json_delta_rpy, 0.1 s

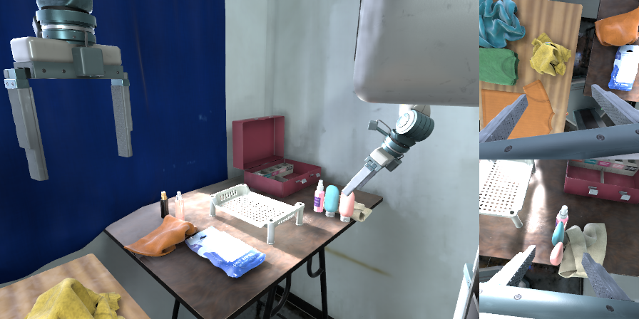R 176 -491 125, 53 -15 -84, -26 -97 0, 93. L 483 199 342, 0 0 -100, 0 -100 0, 128. Base. Camera 70 455 461, 47 -84 -27, -87 -49 1

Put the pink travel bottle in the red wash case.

{"right": {"position": {"x": -0.7, "y": 0.2, "z": -0.5}, "rotation": {"roll": -0.1, "pitch": -0.1, "yaw": 0.0}, "grip": 0.69}}
